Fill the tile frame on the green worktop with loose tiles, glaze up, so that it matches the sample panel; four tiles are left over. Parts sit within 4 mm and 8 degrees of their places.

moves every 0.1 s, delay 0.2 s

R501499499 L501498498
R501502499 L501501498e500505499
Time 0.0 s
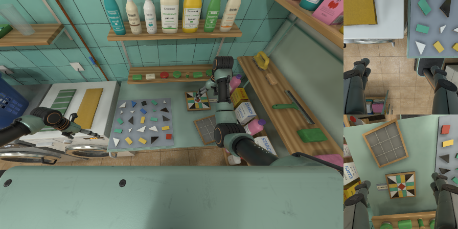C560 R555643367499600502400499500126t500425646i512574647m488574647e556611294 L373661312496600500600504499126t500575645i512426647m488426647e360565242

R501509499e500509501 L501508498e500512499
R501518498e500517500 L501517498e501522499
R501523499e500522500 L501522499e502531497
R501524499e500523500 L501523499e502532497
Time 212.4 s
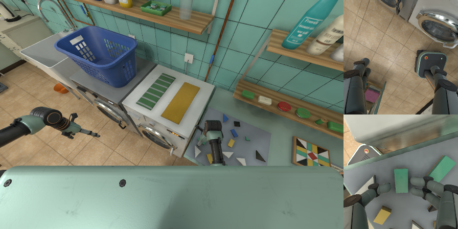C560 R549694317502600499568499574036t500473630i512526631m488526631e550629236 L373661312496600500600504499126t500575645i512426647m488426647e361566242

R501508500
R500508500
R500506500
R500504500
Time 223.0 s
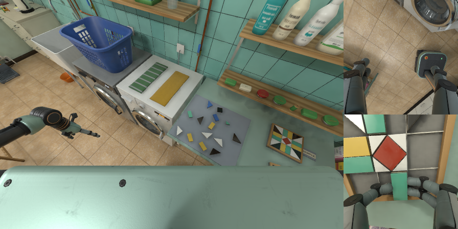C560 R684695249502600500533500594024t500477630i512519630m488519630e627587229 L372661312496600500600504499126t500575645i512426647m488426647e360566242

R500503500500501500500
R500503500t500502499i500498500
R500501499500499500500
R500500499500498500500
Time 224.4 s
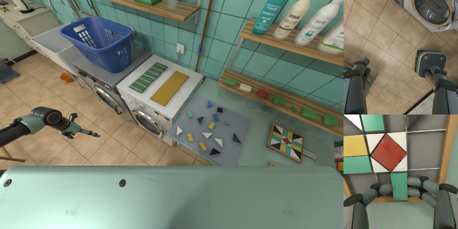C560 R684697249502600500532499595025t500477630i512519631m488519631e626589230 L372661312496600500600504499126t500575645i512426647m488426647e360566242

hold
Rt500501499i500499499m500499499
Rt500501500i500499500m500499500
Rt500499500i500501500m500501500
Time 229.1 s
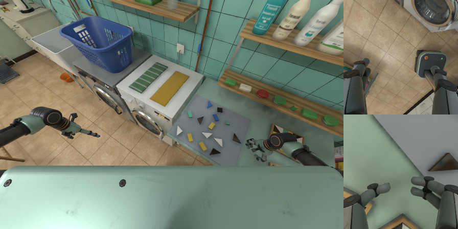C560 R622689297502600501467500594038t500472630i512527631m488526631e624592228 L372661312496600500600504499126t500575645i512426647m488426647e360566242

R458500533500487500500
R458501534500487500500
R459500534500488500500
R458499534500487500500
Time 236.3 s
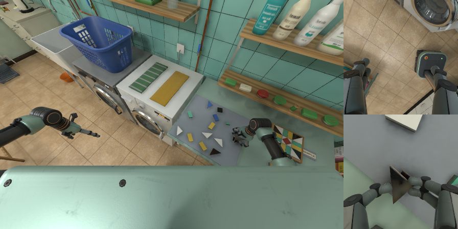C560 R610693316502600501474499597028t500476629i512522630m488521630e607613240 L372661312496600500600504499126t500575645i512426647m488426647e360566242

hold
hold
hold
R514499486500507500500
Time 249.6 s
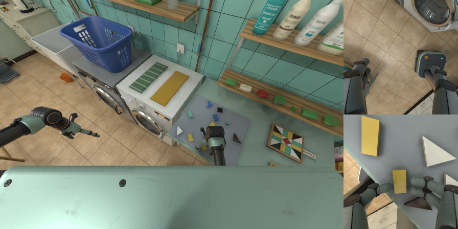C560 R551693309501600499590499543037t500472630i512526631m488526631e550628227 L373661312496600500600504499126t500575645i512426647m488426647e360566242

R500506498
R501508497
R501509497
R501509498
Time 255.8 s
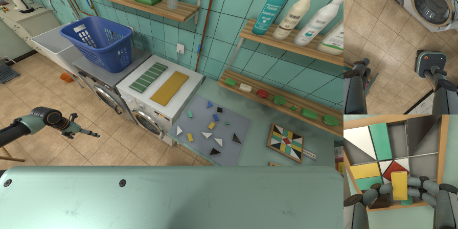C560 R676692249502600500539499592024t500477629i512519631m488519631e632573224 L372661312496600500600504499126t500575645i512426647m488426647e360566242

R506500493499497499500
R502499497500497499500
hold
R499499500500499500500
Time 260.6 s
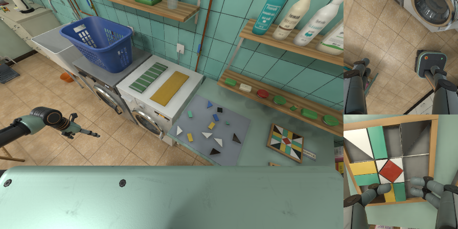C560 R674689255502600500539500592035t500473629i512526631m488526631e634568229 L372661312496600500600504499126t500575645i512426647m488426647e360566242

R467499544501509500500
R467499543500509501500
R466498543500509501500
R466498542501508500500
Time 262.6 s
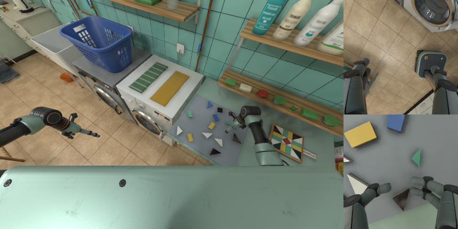C560 R598689338501600499584500554035t500473629i512526631m488526631e592621257 L372661312496600500600504499126t500575645i512426647m488426647e360566242

R453499528500509500500
R453499527501508499500
R451499526501508500500
R451499524500508500500
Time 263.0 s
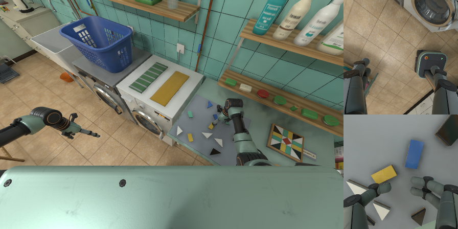C560 R580689350501600498590500543035t500473629i512526631m488526631e576624269 L372661312496600500600504499126t500575645i512426647m488426647e360566242

R452499522500508500500
R450499521500509500500
R450502521501509500500
R453504520501508500500
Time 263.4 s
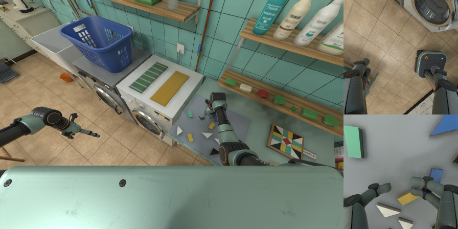C560 R560689360501600498595499532035t500473629i512526631m488526631e560621279 L373661312496600500600504499126t500575645i512426647m488426647e360566242

R457506518501507500500
R462507515500506500500
R476508509500504500500
R490506504
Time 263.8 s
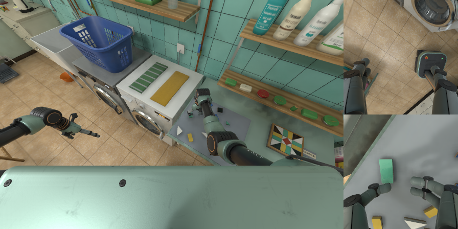C560 R541691369501600498598499521035t500473629i512526631m488526631e548615289 L373661312496600500600504499126t500575645i512426647m488426647e361565242

hold
hold
hold
hold
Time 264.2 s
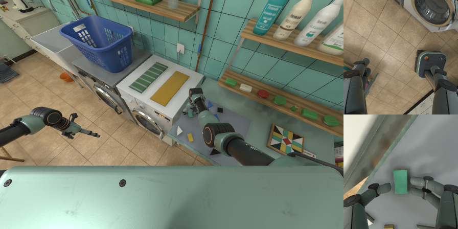C560 R534694371501600498599499517035t500473629i512526631m488526631e545610294 L373661312496600500600504499126t500575645i512426647m488426647e361565242

R500499499
hold
R501500499
R501501499
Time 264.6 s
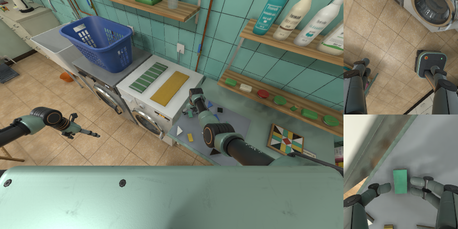C560 R534694371501600498599499517035t500473629i512526631m488526631e545610294 L373661312496600500600504499126t500575645i512426647m488426647e361565242

R501503498
R500506498
R500508498
R501507499
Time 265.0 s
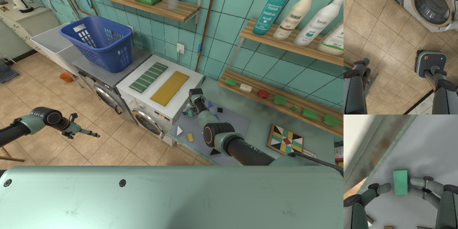C560 R534695371501600498599499517035t500473629i512526631m488526631e545610294 L373661312496600500600504499126t500575645i512426647m488426647e360565242

R501506499
R501505498
hold
hold
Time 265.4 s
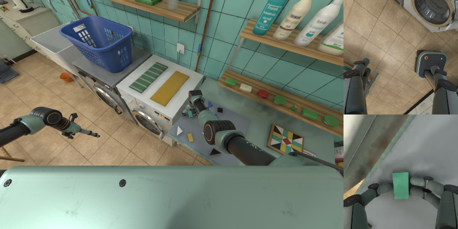C560 R534698371501600498599499517035t500473629i512526631m488526631e545608296 L373661312496600500600504499126t500575645i512426647m488426647e361565242

Rt500504500i500496500m500496500
R501500499t500505500i500495500m500495500
Rm500495500
Rt500503500i500495500m500495500
Rt500499500i500495500m500495500
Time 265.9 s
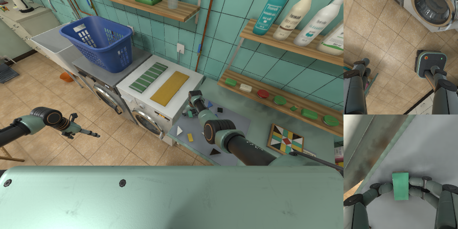C560 R534699371501600498598499517028t500477629i512523630m488522630e546608297 L373661312496600500600504499126t500575645i512426647m488426647e360565242

Rt500498500i500500501m500499500
Rt500500499i500500499m500499499
R500500498t500502499i500500499
Rt500503499
Rt500504499i500497500m500497500
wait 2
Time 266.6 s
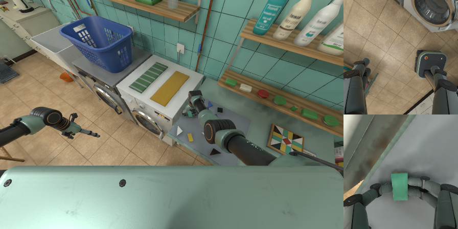C560 R534699371501600498599499517026t500477629i512520630m488520630e546608297 L373661312496600500600504499126t500575645i512426647m488426647e361565242

R501499499m500497499
R501497499
R501494499
R501490498
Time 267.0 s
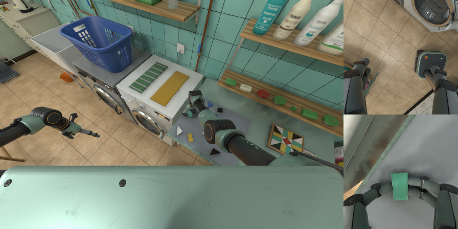C560 R534699371501600498599499517025t500478629i512520630m488519631e545608297 L373661312496600500600504499126t500575645i512426647m488426647e360565242

R501488499
R502488498500501500500
R505491496
R509495492500501500500
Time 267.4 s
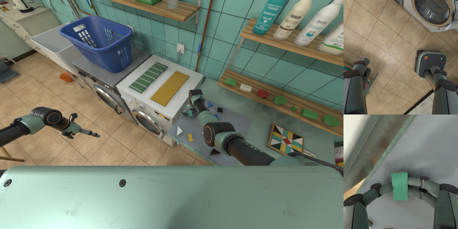C560 R534696371501600498599499517025t500478629i512520631m488519631e545610294 L373661312496600500600504499126t500575645i512426647m488426647e360565242

R518497485500502500500
R527497480
R534498475500503500500
R537498472500503500500
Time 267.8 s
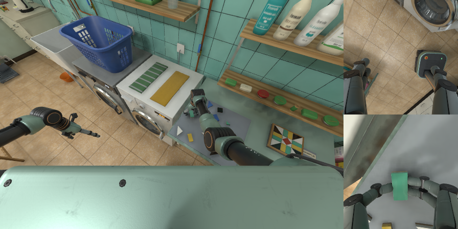C560 R538693368501600498599499515025t500478629i512520631m488519631e547614289 L373661312496600500600504499126t500575645i512426647m488426647e361565242

R539498471500504500500
R539499471500503500500
R538499470500503500500
R537499470500503501500
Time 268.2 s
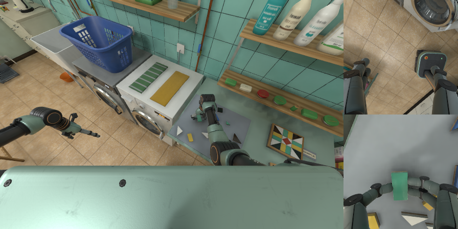C560 R552693358501600498599499511025t500478629i512520631m488519631e554622277 L373661312496600500600504499126t500575645i512426647m488426647e360565242

R538500470500504501500
R539500470499504500500
R538500471499504500500
R538499471500503500500
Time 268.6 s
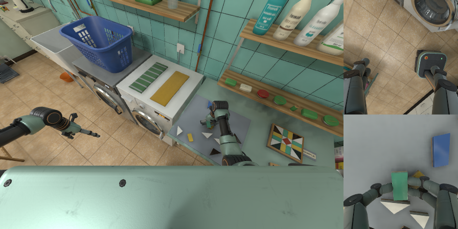C560 R567693346501600499600500506025t500478629i512520631m488519631e566627264 L373661312496600500600504499126t500575645i512426647m488426647e360566242

R537500471500503500500
R538500471500503500500
R537500472500504500500
R538500472500504500500
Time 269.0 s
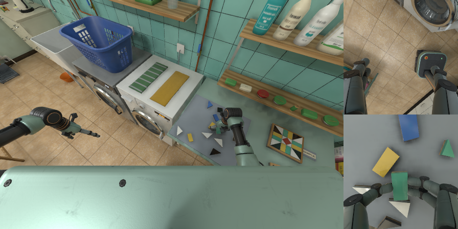C560 R582693334501600498600499501025t500478629i512520631m488519630e580626253 L372661312496600500600504499126t500575645i512426647m488426647e360566242

R537500471500503500500
R538500470500503500500
R538499470500503500500t500502500i500497498
R538499471500504500500
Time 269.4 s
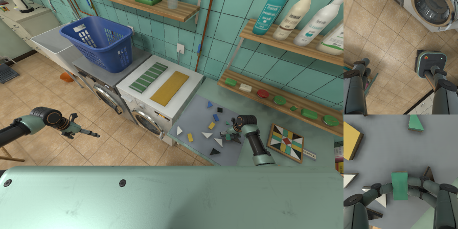C560 R598693323501600498600499497025t500478629i512520631m488519630e595621243 L372661312496600500600504499126t500575645i512426647m488426647e360566242

R537499471500504500500
R537500471500503500500t500504499i500497499m500497499
R538499471500503500500
R538498471500503501500
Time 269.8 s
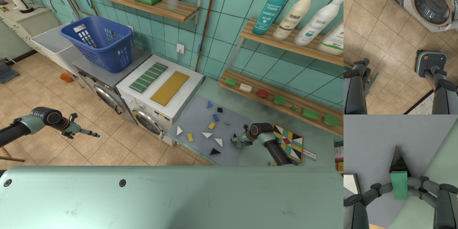C560 R613693312501600498600499491025t500477630i512519630m488519630e610610234 L372661312496600500600504499126t500575645i512426647m488426647e360566242

R539498470500504500500
R538498470500504500500
R537498470500503500500
R537498471500503500500
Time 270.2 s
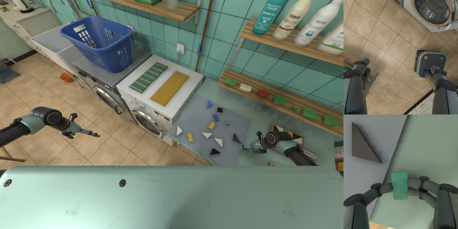C560 R628693300500600498599499487024t500478630i512519630m488519630e622595229 L372661312496600500600504499126t500575645i512426647m488426647e360566242

R537498471500503500500
R538498471500503500500
R537498471500503500500
R537499470500504500500
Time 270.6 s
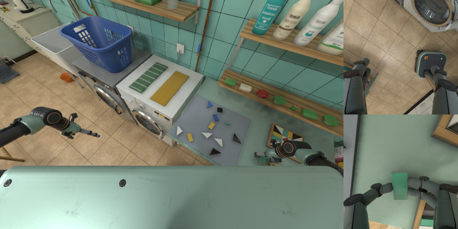C560 R644692289500600498598499482024t500478630i512519630m488519630e630581228 L372661312496600500600504499126t500575645i512426647m488426647e360566242

R537501470500504500500
R537502471500504499500
R533502474500503499500
R530501476500502500500
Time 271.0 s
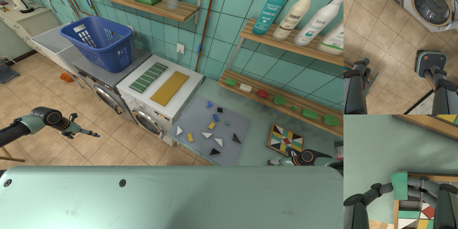C560 R659692277500600498597500477024t500478630i512519630m488519630e633574229 L372661312496600500600504499126t500575645i512426647m488426647e360566242

R522501481500502500500
R514502487
R507501494500502499500
R502499498500502500500
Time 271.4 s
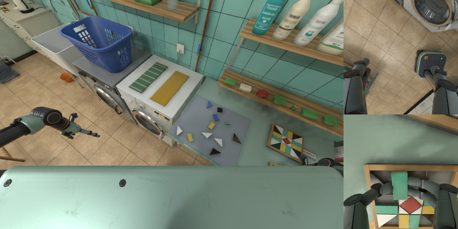C560 R671693268500600498596500473024t500478630i512519630m488519630e631577228 L372661312496600500600504499126t500575645i512426647m488426647e360566242

hold
hold
hold
R500501500m500498500
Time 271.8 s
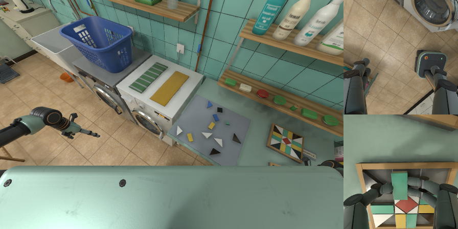C560 R673693266500600498596500471024t500478630i512519630m488519630e631578228 L372661312496600500600504499126t500575645i512426647m488426647e360566242

R501503500t500503499i500498500
R500504501t500502499
R500503501
R500501500500501500500i500498499
R500500499500502500500
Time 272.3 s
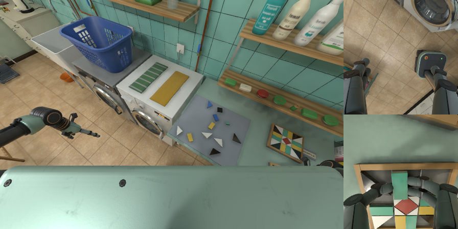C560 R674695267500600498596500471025t500478630i512520631m488519631e630580228 L372661312496600500600504499126t500575645i512426647m488426647e360566242

hold
hold
R499501499m500498499
R499502499500499500500
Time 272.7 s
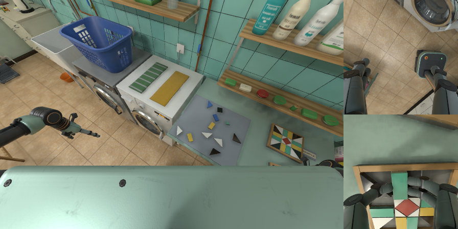C560 R674695267500600498595500470025t500477630i512519631m488519631e630581228 L372661312496600500600504499126t500575645i512426647m488426647e360566242

R499503499
hold
R500500500500501500500
R501500500500502500500
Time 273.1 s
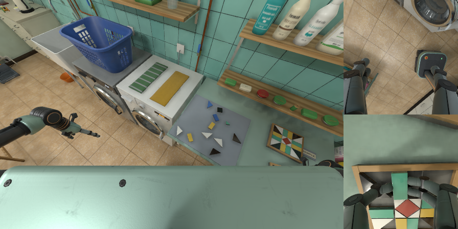C560 R673696267500600498596500471025t500477630i512519631m488519631e629583228 L372661312496600500600504499126t500575645i512426647m488426647e360566242

hold
hold
hold
Rt500501500i500499500m500499500
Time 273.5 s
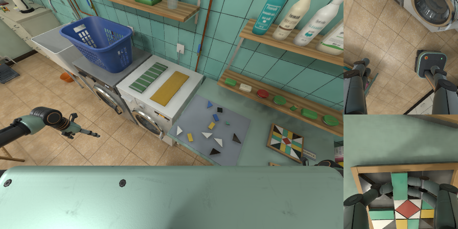C560 R674696267500600498595500469025t500477630i512519631m488519631e629583228 L372661312496600500600504499126t500575645i512426647m488426647e360566242

Rt500499500i500499500m500499500
Rt500498500i500502500m500502500
Rt500497500i500503500m500503500
Rt500496500i500505500m500505500
hold
Rt500497500
hold
